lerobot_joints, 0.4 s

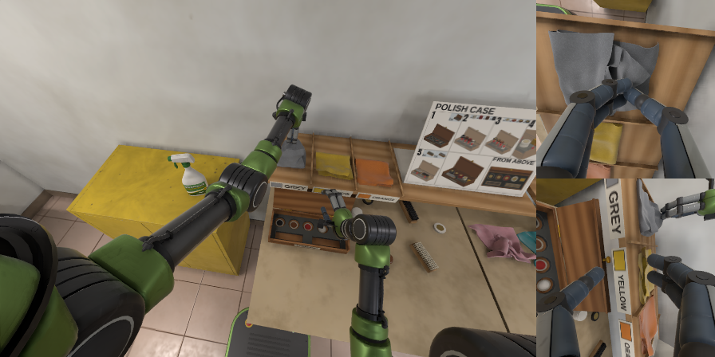R joints -2 -13 134 14 -97 -9, 505 -133 1170, 85 34 -41, 43 0 90, 52, tips 0 -35 145, 12 34 147, -12 34 147. L joints -19 55 49 -12 -69 -161, 776 7 1190, -5 1 -100, 100 -1 -5, 0, tips 0 6 145, 12 -1 146, -12 -5 146. Torso joints 814. Base. Camera 108 10 1811, 59 9 -80, 14 -99 0
{"right_j1.pos": -2.5, "right_j2.pos": -13.3, "right_j3.pos": 134.3, "right_j4.pos": 14.4, "right_j5.pos": -97.5, "right_j6.pos": -9.0, "right_grip.pos": 42, "right_thumb_x.pos": 0.0, "right_thumb_y.pos": -35.3, "right_thumb_z.pos": 145.3, "right_index_x.pos": 11.5, "right_index_y.pos": 34.3, "right_index_z.pos": 146.8, "right_middle_x.pos": -11.5, "right_middle_y.pos": 34.2, "right_middle_z.pos": 146.6, "left_j1.pos": -18.7, "left_j2.pos": 54.7, "left_j3.pos": 49.5, "left_j4.pos": -12.0, "left_j5.pos": -68.9, "left_j6.pos": -160.9, "left_grip.pos": 0, "left_thumb_x.pos": 0.0, "left_thumb_y.pos": 6.4, "left_thumb_z.pos": 145.1, "left_index_x.pos": 11.5, "left_index_y.pos": -1.1, "left_index_z.pos": 146.2, "left_middle_x.pos": -11.5, "left_middle_y.pos": -4.6, "left_middle_z.pos": 146.5, "t1.pos": 814.2, "forward.pos": 0.0, "left.pos": 0.0, "turn_left.pos": 0.0}

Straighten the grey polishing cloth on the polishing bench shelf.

{"right_j1.pos": -2.5, "right_j2.pos": -13.3, "right_j3.pos": 134.3, "right_j4.pos": 14.4, "right_j5.pos": -97.5, "right_j6.pos": -9.0, "right_grip.pos": 42, "right_thumb_x.pos": 0.0, "right_thumb_y.pos": -35.5, "right_thumb_z.pos": 145.3, "right_index_x.pos": 11.5, "right_index_y.pos": 34.4, "right_index_z.pos": 146.7, "right_middle_x.pos": -11.5, "right_middle_y.pos": 34.3, "right_middle_z.pos": 146.6, "left_j1.pos": -18.3, "left_j2.pos": 57.7, "left_j3.pos": 40.4, "left_j4.pos": -12.6, "left_j5.pos": -61.7, "left_j6.pos": -159.7, "left_grip.pos": 0, "left_thumb_x.pos": 0.0, "left_thumb_y.pos": -1.0, "left_thumb_z.pos": 141.8, "left_index_x.pos": 11.5, "left_index_y.pos": 4.5, "left_index_z.pos": 143.5, "left_middle_x.pos": -11.5, "left_middle_y.pos": 1.2, "left_middle_z.pos": 144.1, "t1.pos": 814.3, "forward.pos": 0.0, "left.pos": 0.1, "turn_left.pos": 0.0}
